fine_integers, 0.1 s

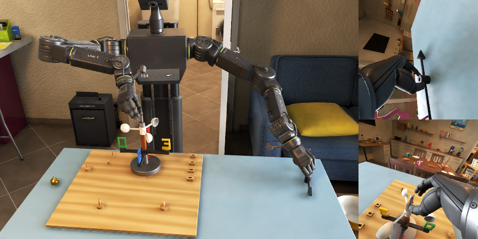R 509 -62 250, 24 44 -87, 96 -25 13, 33, tips 13 17 104, 19 62 105, 5 62 105, -9 34 56, -18 33 50. L 615 553 27, 4 47 -88, -98 -13 -11, 7, tips 12 -27 104, 13 -55 105, 5 -37 53, -8 -36 47, -18 -35 43. Base. Camera 1603 70 797, -88 1 -47, 3 100 -2
50857,-6206,25010,-22227,-17843,-7038,3254,1261,1672,10416,1948,6196,10504,546,6176,10510,-858,3390,5581,-1806,3287,5011,61508,55345,2663,-20724,17587,3962,702,1172,-2665,10362,1253,-5513,10489,548,-3740,5297,-810,-3630,4703,-1846,-3500,4287,0,0,0

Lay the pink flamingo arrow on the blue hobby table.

50953,-5629,23050,-22226,-17848,-7028,3254,1268,1740,10420,1945,6194,10506,544,6094,10451,-860,3392,5600,-1767,3291,5048,61498,55278,2489,-20731,17627,3969,694,1172,-2565,10362,1253,-5613,10489,544,-3743,5291,-815,-3624,4737,-1823,-3503,4288,-2,-1,-4
